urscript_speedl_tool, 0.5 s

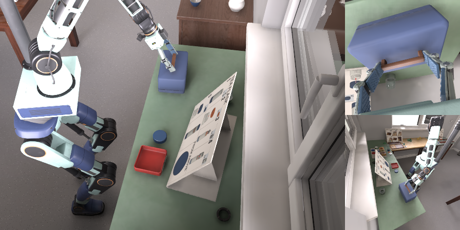R -1 1041 1153, 50 86 -7, 10 2 99, 99. Base. Camera 1152, 0 78 62, 100 0 0

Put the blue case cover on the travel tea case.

speedl(in_tool([0.000, 0.002, 0.002, 0.01, -0.01, 0.00]), a=5)
rq_move(40)
set_base([0.000, 0.000, 0.000])
